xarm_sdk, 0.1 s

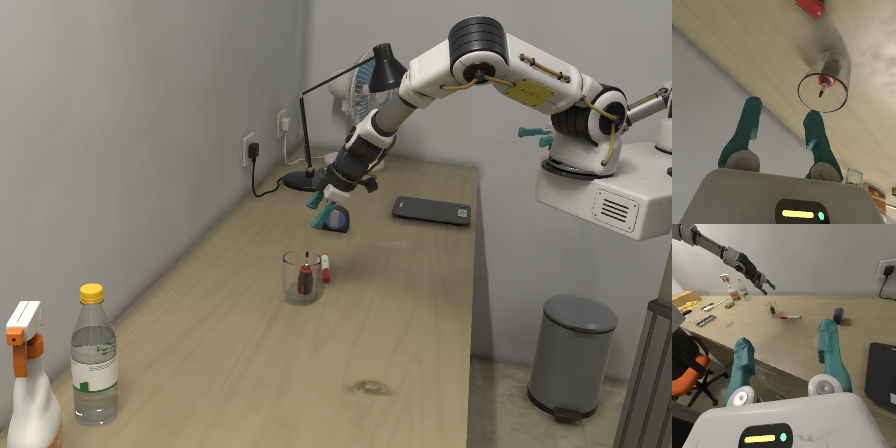R 413 -109 301, 21 98 -7, 98 -21 2, 72. L 432 499 181, 45 23 -86, -86 35 -36, 48. Camera -746 1291 691, 76 -55 -35, -56 -83 8
right.set_servo_cartesian([412.8, -109.2, 301.4, 161.0, -85.7, 97.0])
right.set_gripper_position(850)
left.set_servo_cartesian([432.2, 499.3, 180.8, -157.2, 21.1, -103.5])
left.set_gripper_position(562)

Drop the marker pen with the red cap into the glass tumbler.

right.set_servo_cartesian([412.8, -109.2, 301.4, 160.2, -85.7, 97.7])
left.set_servo_cartesian([436.6, 489.0, 179.0, -155.6, 15.4, -96.0])
